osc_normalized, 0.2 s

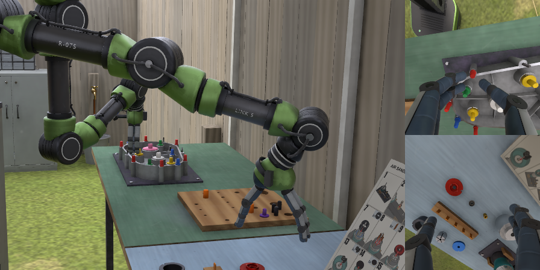R 706 -236 134, 0 -1 -100, 94 -34 0, 126, tips 0 -75 146, 12 74 147, -12 74 147. L 233 526 111, 0 -6 -100, -14 99 -6, 22, tips 0 20 146, 12 -19 147, -12 -20 147. Base. Camera 668 -1392 567, -10 97 -20, 99 11 3

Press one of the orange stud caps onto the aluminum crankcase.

[0.000, 0.000, 0.000, 0.000, 0.000, 0.000, -1.00, 0.000, 0.000, 0.000, 0.000, 0.000, 0.000, 0.000, 0.000, 0.000, 0.123, -0.107, 0.026, -0.013, 0.004, -0.094, 0.65, 0.000, 0.000, 0.000, 0.000, 0.000, 0.000, 0.000, 0.000, 0.000, 0.000, 0.000, 0.000]
